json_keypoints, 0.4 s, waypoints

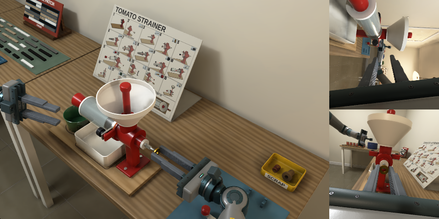R 587 -79 158, 0 100 -1, 100 0 0, 26. L 448 220 224, 36 -93 -8, 21 0 98, 36. Base. Camera 93 -508 888, 58 49 -65, 65 -76 2
{"right": {"points": [587.0, -199.5, 158.3, 564.2, -79.4, 157.7, 610.7, -79.5, 157.5]}, "left": {"points": [404.6, 331.1, 233.4, 453.7, 219.5, 251.3, 441.9, 219.6, 196.5]}, "base": [0.0, 0.0, 0.000]}

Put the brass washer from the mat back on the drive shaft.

{"right": {"points": [586.6, -184.7, 157.7, 577.1, -64.7, 157.7, 597.1, -64.8, 157.6]}, "left": {"points": [405.0, 330.4, 233.5, 454.3, 218.9, 251.4, 442.2, 218.8, 196.7]}, "base": [0.0, 0.1, 0.000]}
